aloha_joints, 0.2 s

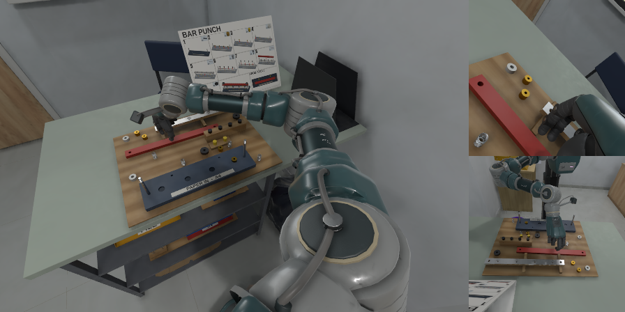R joints 62 60 -65 97 51 -64 46, 617 -292 865, 2 1 -100, 99 -12 2, 32, tips 15 23 124, 24 70 125, 6 70 125, -9 40 66, -22 39 59. Torso joints 630. Base. Camera 105 -63 1348, 43 -48 -76, -75 -67 0
[1.088, 1.052, -1.131, 1.688, 0.887, -1.112, 0.797, 0.33, 0.015, 0.023, 0.124, 0.024, 0.070, 0.125, 0.006, 0.070, 0.125, -0.009, 0.040, 0.066, -0.022, 0.039, 0.059, 0.630, 0.000, 0.000, 0.000]

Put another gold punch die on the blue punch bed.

[1.150, 0.871, -1.155, 1.495, 0.805, -1.178, 0.876, 0.33, 0.015, 0.024, 0.124, 0.024, 0.070, 0.125, 0.006, 0.071, 0.125, -0.010, 0.040, 0.066, -0.021, 0.039, 0.060, 0.629, 0.000, 0.000, 0.000]
